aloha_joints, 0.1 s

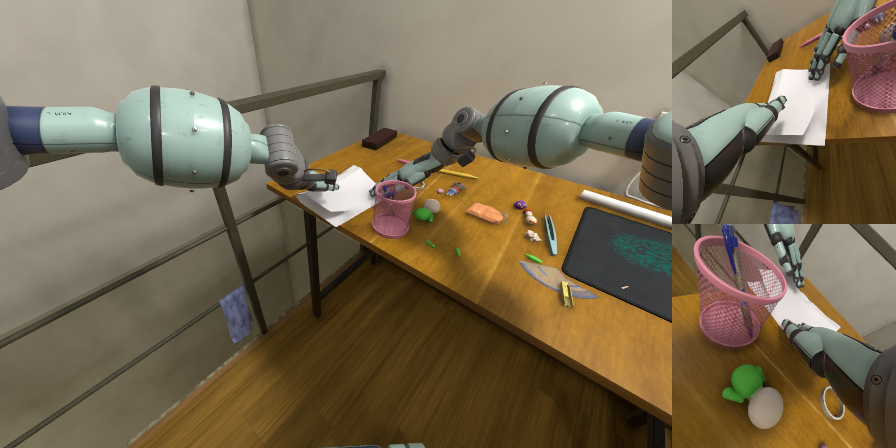R joints 104 30 -123 58 -40 54 125, 679 -217 741, -4 -10 -99, 43 90 -11, 29, tips 55 104 74, 27 143 97, 4 153 102, -17 145 97. L joints 108 21 -114 93 69 -53 69, 624 27 759, 1 0 -100, -97 24 -1, 28, tips 56 -104 75, 26 -141 100, 4 -151 105, -18 -144 98. Torso joints 166. Camera 130 -3 1124, 78 -3 -62, -4 -100 0
[1.885, 0.375, -1.998, 1.619, 1.213, -0.920, 1.207, 0.29, 0.056, -0.104, 0.075, 0.026, -0.141, 0.100, 0.004, -0.151, 0.105, -0.018, -0.144, 0.098, 1.824, 0.532, -2.148, 1.012, -0.699, 0.950, 2.181, 0.31, 0.055, 0.104, 0.074, 0.027, 0.143, 0.097, 0.004, 0.153, 0.102, -0.017, 0.145, 0.097, 0.166]

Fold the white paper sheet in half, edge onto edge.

[1.908, 0.427, -1.996, 1.693, 1.207, -0.939, 1.220, 0.30, 0.056, -0.103, 0.075, 0.027, -0.145, 0.095, 0.005, -0.153, 0.102, -0.018, -0.145, 0.097, 1.815, 0.505, -2.169, 0.981, -0.711, 0.979, 2.192, 0.15, 0.056, 0.104, 0.074, 0.027, 0.143, 0.097, 0.005, 0.140, 0.114, -0.017, 0.144, 0.098, 0.166]
